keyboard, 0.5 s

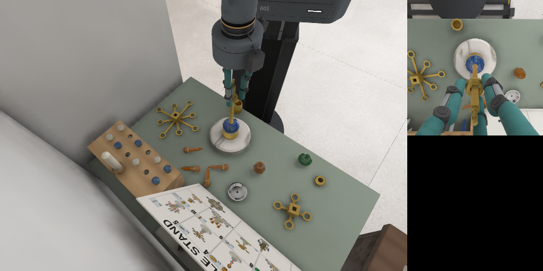R 45 478 397, 0 100 0, 100 0 2, 31. Base. Camera 706, -6 86 50, 100 7 0

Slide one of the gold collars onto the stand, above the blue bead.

> f25 x2
